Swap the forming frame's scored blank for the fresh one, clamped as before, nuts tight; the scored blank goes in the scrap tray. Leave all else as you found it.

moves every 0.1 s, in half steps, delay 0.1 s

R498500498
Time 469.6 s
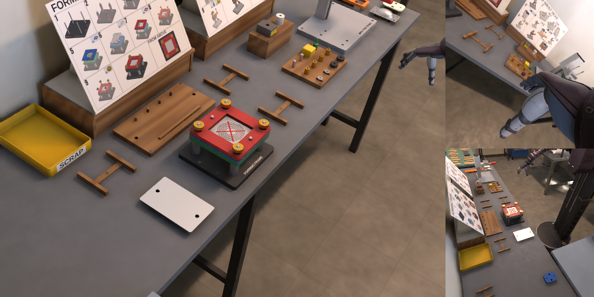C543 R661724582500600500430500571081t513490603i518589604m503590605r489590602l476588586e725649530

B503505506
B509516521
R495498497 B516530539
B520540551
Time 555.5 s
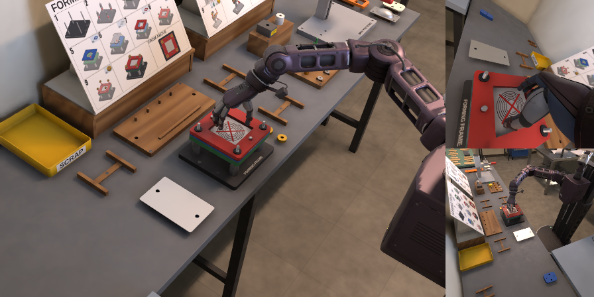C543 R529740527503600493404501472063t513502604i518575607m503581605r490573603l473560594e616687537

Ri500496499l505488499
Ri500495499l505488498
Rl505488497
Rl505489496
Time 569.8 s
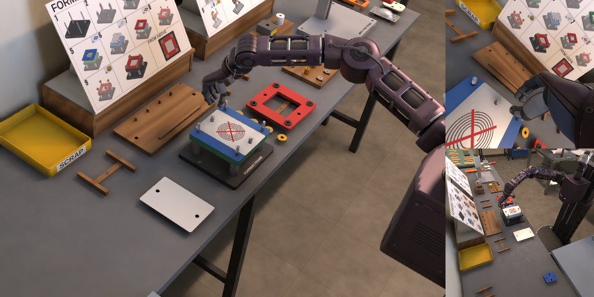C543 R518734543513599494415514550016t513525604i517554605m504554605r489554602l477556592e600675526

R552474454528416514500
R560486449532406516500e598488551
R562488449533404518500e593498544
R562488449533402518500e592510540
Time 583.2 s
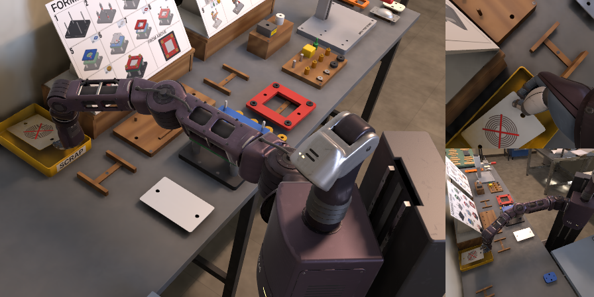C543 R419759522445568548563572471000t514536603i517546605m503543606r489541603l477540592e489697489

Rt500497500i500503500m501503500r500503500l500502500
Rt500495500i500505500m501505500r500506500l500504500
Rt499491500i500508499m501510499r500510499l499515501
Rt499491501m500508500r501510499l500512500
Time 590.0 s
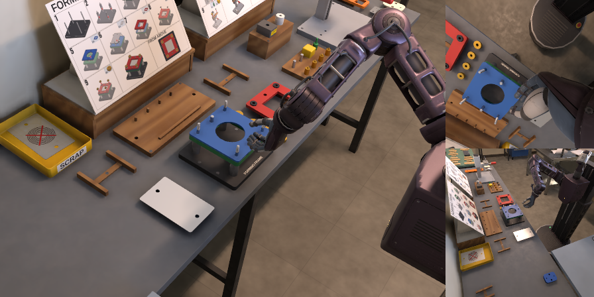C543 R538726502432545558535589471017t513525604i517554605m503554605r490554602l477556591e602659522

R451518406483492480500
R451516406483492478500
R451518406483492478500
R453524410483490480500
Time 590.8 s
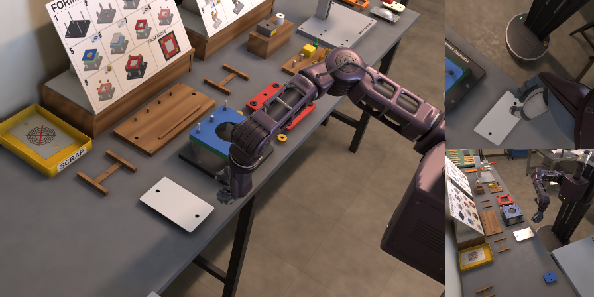C543 R521743470443571541559570460017t513525604i517554605m503554605r490554602l477556591e578679502

R502588498e494596513
R502564500e499570508
R502534498e501538504
hold
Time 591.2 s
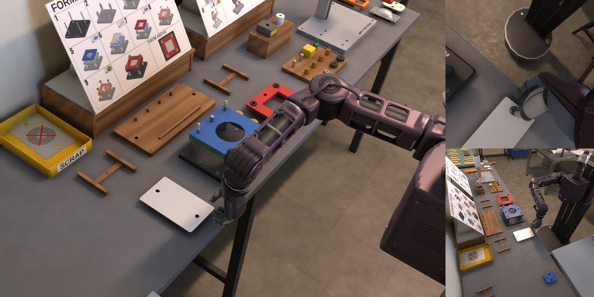C543 R521757470442571541558571460017t513525604i517554605m503554605r490554602l477556591e577693504

hold
hold
hold
R498512500
R494526503498500500500
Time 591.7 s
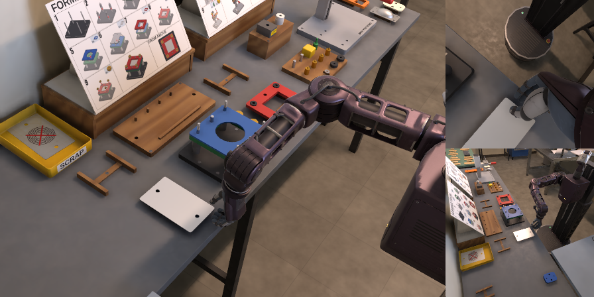C543 R521758470442571541558571460017t513525604i517554605m503554605r490554602l477556591e577695504

R493534505
R491532505e502530500
R489520508e502528500
R485508508e502524498
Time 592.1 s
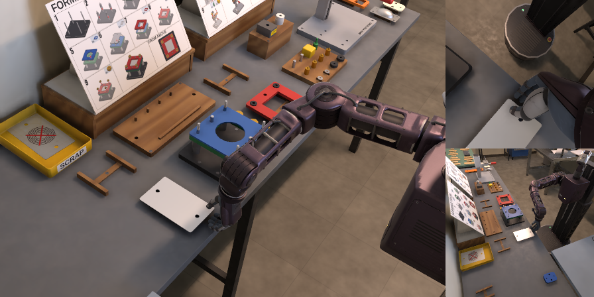C543 R519764471442571540558570459016t513525604i517554605m503553605r490554602l477556591e577699503

R482502513
R481500511503500504500
R489490508512500516500m500503501
R495480505522500531500
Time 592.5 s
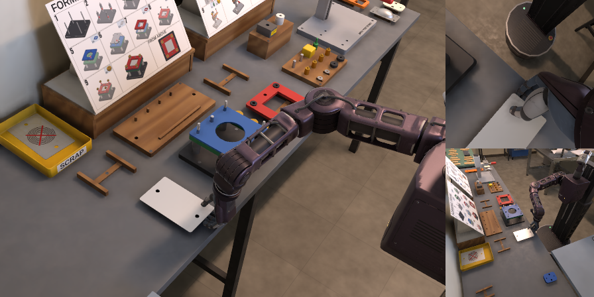C543 R516763474439568542555574461016t513525604i517554605m503553605r490554602l477556591e577702503

R500478500528500539500
R505482495528500539500m501500500e500492502
R507484493528500541500m500499500e503506504
R505486495523500537500e502518502
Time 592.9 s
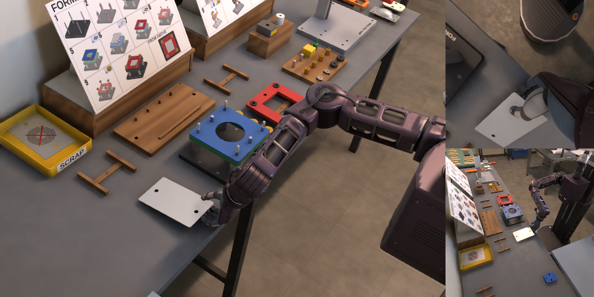C543 R515759474426544551536590475017t513525604i517554605m504554606r490554602l477556591e577699504

R504490497515500524500
hold
hold
hold
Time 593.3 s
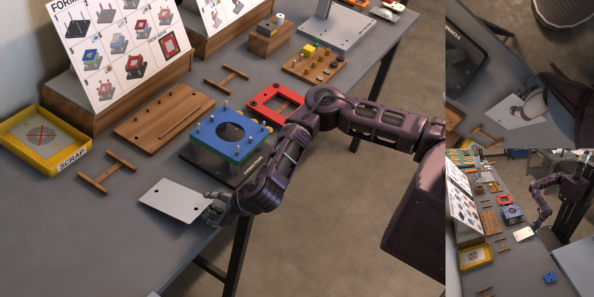C543 R516757474421528555523596484017t513525604i517554605m503554606r490554602l477556591e577701504

Rt500505500i500495500m500494499r500495500l500496500
hold
Rt500505500i500494500m500494500r500495500l500496500
Rt500505500i500494500m500495500r500495500l500496500
Rt500504500i500494500m500495500r500495500l500496500
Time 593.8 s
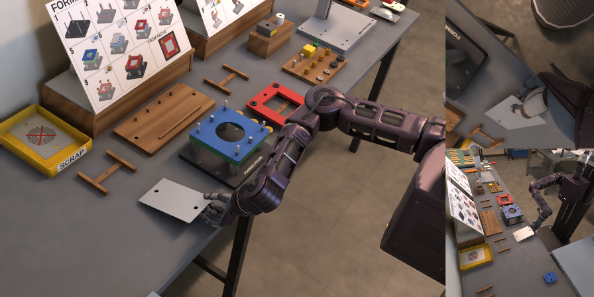C543 R516757474421528555523596483006t513530605i517548606m503548606r490549602l477552591e577701504

Rt500505500i500494500m500494500r500495500l500496500
Rt500505500r500496500l500496500
Rt501508497i500495498m501498498r500493500l500492500
Rt503522490i499490495m501495496r500495500
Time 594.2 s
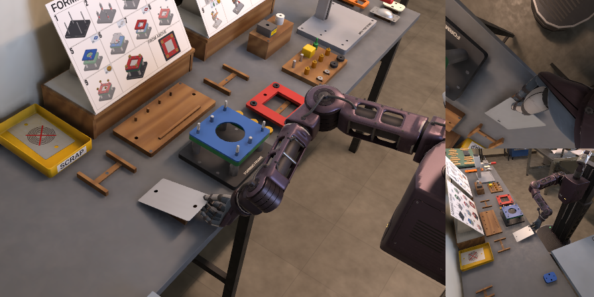C543 R516757474421528555523596483000t513532606i518543606m503543606r490544603l476546591e577701504

Rt505533480i498484491m501492494r501495497
R502496498t505535478i498483491r501493497
R502476498506500501500t505535479i498480490m500491496r501494497l501499500e495470493
R502452498512500502500t504533480i497478489r501495498
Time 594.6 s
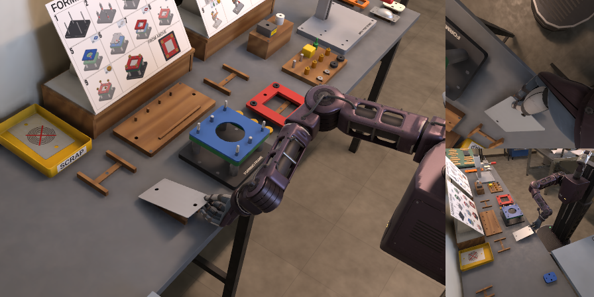C543 R516757474421528555523596483000t514535604i518544606m504542604r490541602l476541591e577701504

R500424498519498505500i497477488e491404475
R502406500521498507500e496386468
R509398509525498507500e506380467
R517404524525500505500e518392481
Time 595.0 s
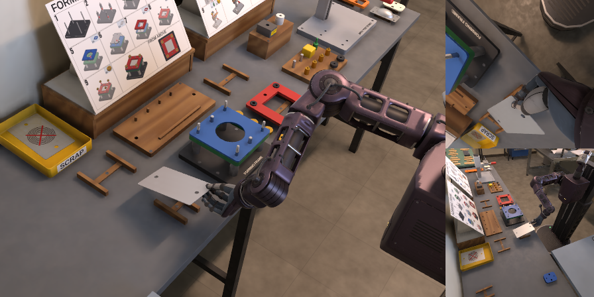C543 R516741474419518557519598497000t514535604i518543606m502541604r490539602l477540591e576679498

R533432550e533422518
R546460572506502501500e544438544
R556484587t502534479m502493496e553436545
R557494591500504498500e554440543
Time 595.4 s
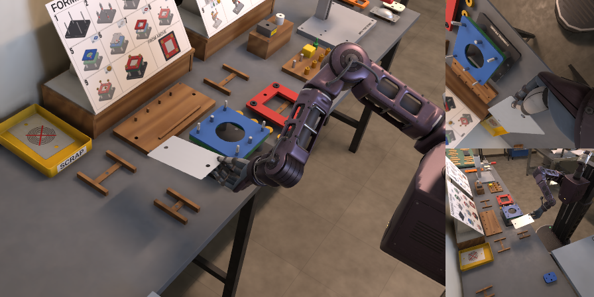C543 R523729485419511558518598506000t514535604i518543606m502541604r490539602l477540591e584664503

R559498591e558460555
R559498589e562480566
R559500589500502498500
R559500591500504498500
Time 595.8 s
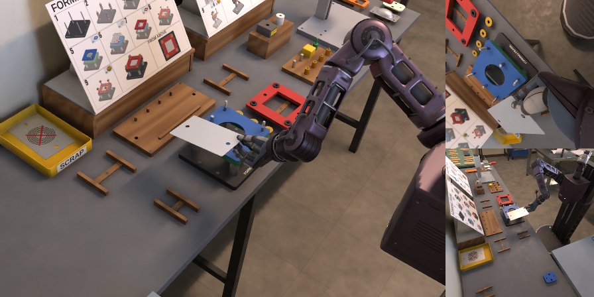C543 R533728501420512559519598505000t514535604i518543606m502541604r490539602l477540591e593658512

R559500589498504498500
R554504581e578512566
R540518559500502500500e553524551
R523532533
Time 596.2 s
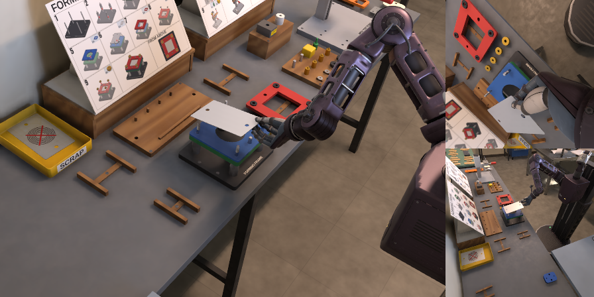C543 R546729521421514560520598503000t514535604i518543606m502541604r490539602l477540591e611660529

R508526511
hold
hold
hold
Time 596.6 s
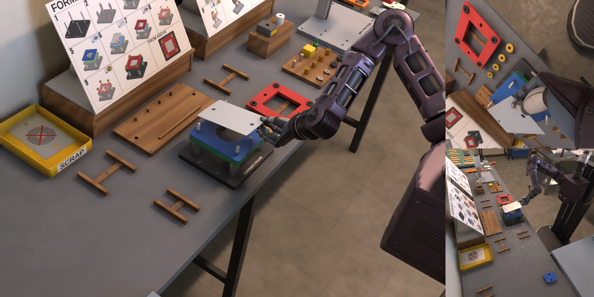C543 R548733524422514561520598504000t514535604i518543606m502541604r490539602l477540591e611662530

R501512496506496499500t501534479i497477487
R501522496512492498500
R503518495510492499500
R501506496
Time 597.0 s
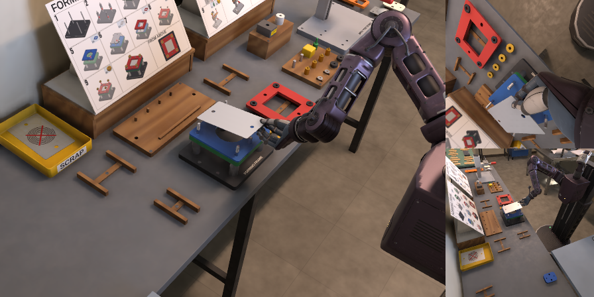C543 R548736524420512559521598508000t514535604i518543606m502541604r490539602l477540591e610664530

hold
hold
hold
R500500498500500502500
